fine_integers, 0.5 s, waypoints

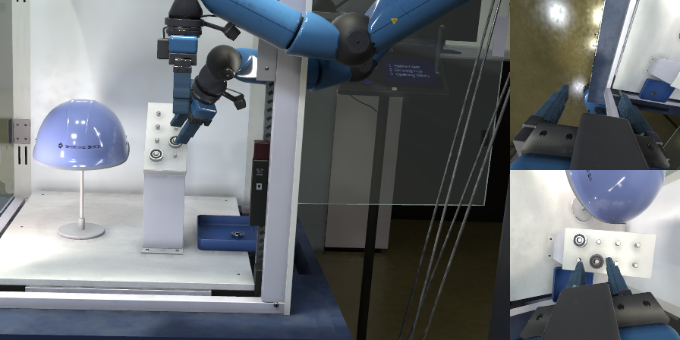R 684 -146 287, 39 -51 -77, 26 -74 62, 41. L 683 216 409, 0 0 -100, 0 -100 0, 94. Camera 678 1667 638, -9 -97 -23, -100 8 6
68444,-14595,28734,24364,5032,3938,4051,68278,21607,40911,-31416,-2,16,9400

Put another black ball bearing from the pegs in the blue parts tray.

69873,-16412,26406,24370,5037,3986,4051,68210,21572,40962,-31416,-2,6,9400
